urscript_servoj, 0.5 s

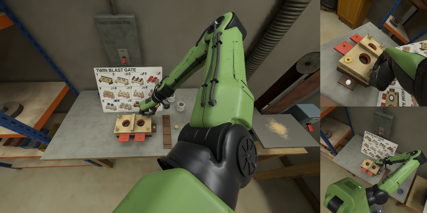R joints -48 116 120 -2 81, 400 -285 88, 0 0 -100, 71 71 0, 3, tips 18 33 107, 18 56 109, 7 45 62, -10 43 56. Torso joints 751. Base. Head -49 52. Camera 100 -57 639, 41 -47 -78, -75 -66 0
servoj([-0.8431, 2.0296, 2.0957, -0.0296, 1.4111])
rq_move(248)
set_thumb([0.018, 0.033, 0.107])
set_index([0.018, 0.056, 0.109])
set_middle([0.007, 0.045, 0.062])
set_ring([-0.010, 0.043, 0.056])
set_torso([0.751])
set_base([0.000, 0.000, 0.0000])
set_head([-0.8495, 0.9004])

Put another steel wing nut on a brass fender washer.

servoj([-0.8421, 2.0320, 2.0958, -0.0292, 1.4136])
rq_move(255)
set_thumb([0.017, 0.037, 0.104])
set_index([0.020, 0.050, 0.105])
set_ring([-0.010, 0.043, 0.055])
set_torso([0.742])
set_base([0.000, 0.000, -0.0002])
